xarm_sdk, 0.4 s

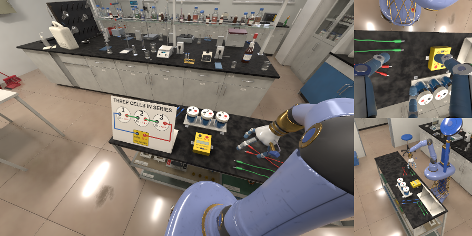R 391 -91 185, 0 28 -96, 48 84 24, 104, tips 0 -63 147, 51 29 147, -51 30 147. Base. Head 15 47. Camera 17 172 704, 66 18 -73, 26 -97 0
arm.set_servo_cartesian([391.0, -91.1, 185.1, 165.7, -7.7, 152.2])
arm.set_gripper_position(624)
arm.move_thumb(0.0, -63.0, 147.0)
arm.move_index(50.8, 29.2, 147.0)
arm.move_middle(-50.9, 29.6, 147.0)
base.move(0.0, 0.0, 0.0)
head.move(14.9, 47.0)

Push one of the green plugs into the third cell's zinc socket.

arm.set_servo_cartesian([389.1, -132.9, 91.1, 160.2, -22.3, 130.9])
arm.set_gripper_position(449)
arm.move_thumb(0.0, -50.9, 146.0)
arm.move_index(35.4, 20.5, 143.0)
arm.move_middle(-35.6, 20.5, 143.0)
base.move(0.3, 0.2, 0.0)
head.move(14.8, 47.0)
